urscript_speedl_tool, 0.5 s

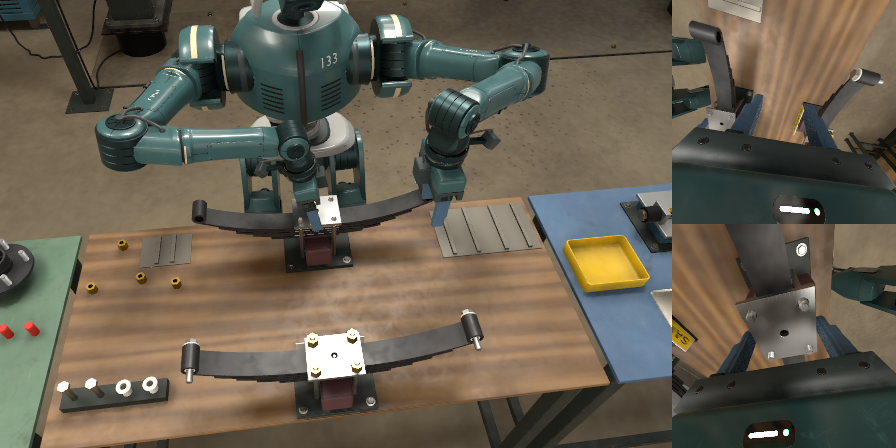R -40 857 750, 19 98 2, -12 0 99, 84. L 182 692 615, 0 100 0, 14 0 -99, 57. Base. Camera 1004, 1 77 64, 100 -1 0

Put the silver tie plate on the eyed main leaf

speedl(in_tool([0.005, -0.001, 0.029, 0.00, 0.00, 0.00]), a=5) # right
rq_move(84) # right
speedl(in_tool([0.000, 0.000, 0.000, 0.00, 0.00, 0.00]), a=5) # left
rq_move(123) # left
set_base([0.000, 0.000, 0.000])
